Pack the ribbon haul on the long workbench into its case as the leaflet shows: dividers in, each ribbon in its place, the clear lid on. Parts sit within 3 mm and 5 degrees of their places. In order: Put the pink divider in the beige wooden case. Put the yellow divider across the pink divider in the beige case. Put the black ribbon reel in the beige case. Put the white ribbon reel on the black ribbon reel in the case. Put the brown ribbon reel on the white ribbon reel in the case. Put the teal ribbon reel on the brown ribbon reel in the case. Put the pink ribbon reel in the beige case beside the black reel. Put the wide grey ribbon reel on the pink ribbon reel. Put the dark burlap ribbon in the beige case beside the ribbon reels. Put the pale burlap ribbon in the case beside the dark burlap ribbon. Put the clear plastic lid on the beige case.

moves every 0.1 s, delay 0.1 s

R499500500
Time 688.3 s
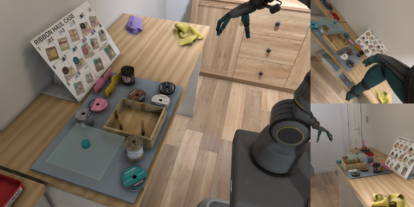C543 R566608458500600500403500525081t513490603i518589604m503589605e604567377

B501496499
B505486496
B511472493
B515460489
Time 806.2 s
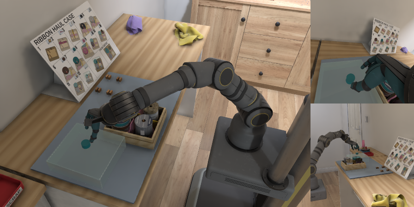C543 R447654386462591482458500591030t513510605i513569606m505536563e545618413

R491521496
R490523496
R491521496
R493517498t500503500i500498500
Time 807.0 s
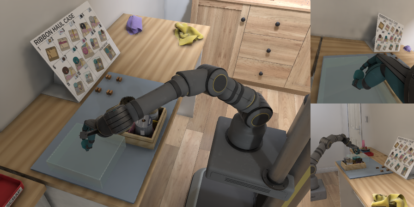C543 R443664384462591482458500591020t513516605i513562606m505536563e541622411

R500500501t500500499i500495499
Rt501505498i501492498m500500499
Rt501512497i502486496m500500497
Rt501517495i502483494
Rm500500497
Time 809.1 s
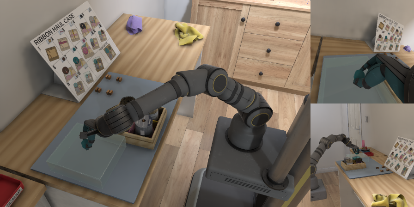C543 R443663384462591482458500591013t512521604i512555605m505537553e541622411

R510436511500499501500
R516431517
R522431523500499500500
R529436530500499500500
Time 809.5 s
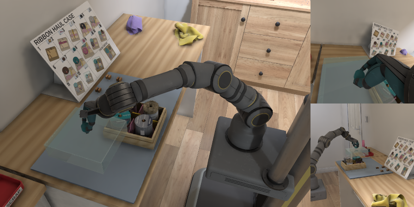C543 R445647386462591482457500590013t512521604i512555605m505537553e543619411

R535443536
R542453542500499500500
R547464547
R550480550500499499500
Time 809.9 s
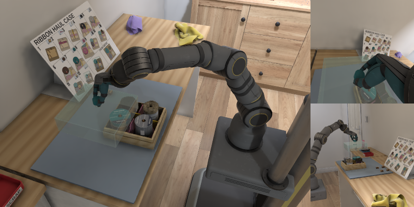C543 R457627398462591481456500590013t512521604i512555605m505537553e553610417

R551497552500499499500
R548517548500499499500
R543535543500499499500
R534549534
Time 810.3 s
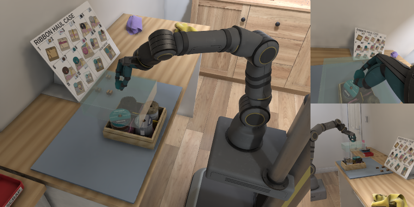C543 R470626411462591481455500589013t512521604i512555605m505537553e575601421

R524556525
R515552516500500499500
R509543510
R505527505
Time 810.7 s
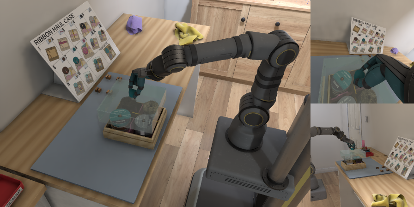C543 R480643420463591481454500589013t512521604i512555605m505537553e589600419

hold
hold
hold
hold
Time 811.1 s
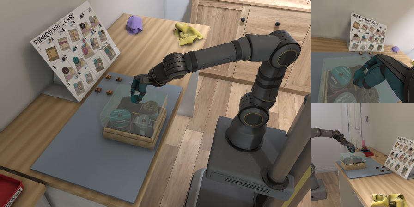C543 R481649420463591481454500589013t512521604i512555605m505537553e590600418

hold
hold
R499499501
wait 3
R500500501
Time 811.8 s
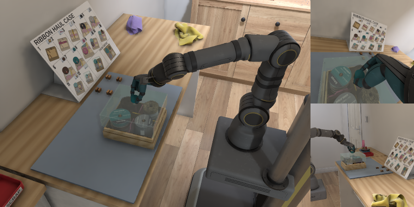C543 R480649420463591481454500589013t512521604i512555605m505537553e589600418

R500502501
R500504501
R499505501
R500506501
R500507501
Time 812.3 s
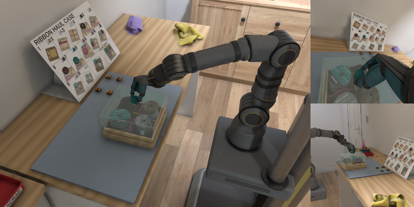C543 R480650420463591481454500589013t512521604i512555605m505537553e589600418

R500507501
R500507501500501500500
R500507501
R500507501
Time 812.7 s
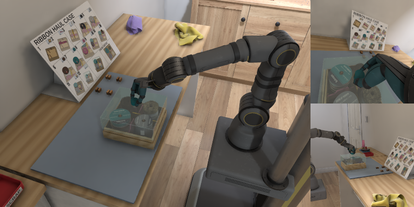C543 R480652420463591481454500589013t512521604i512555605m505537553e589600419

R500507501
R500507501
R500507501
R500506501
